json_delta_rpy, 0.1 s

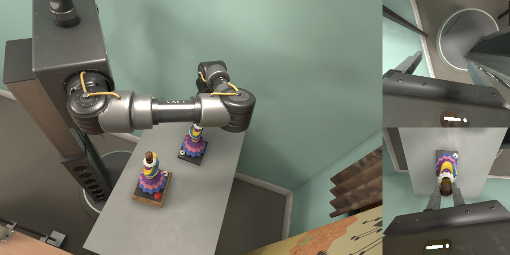R 461 -133 1064, 0 0 -100, -94 34 0, 26. L 45 164 669, 30 -22 -93, -86 -48 -16, 110. Base. Camera 147 -684 1967, 24 48 -84, 95 -31 9

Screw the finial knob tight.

{"right": {"grip": 0.15}}
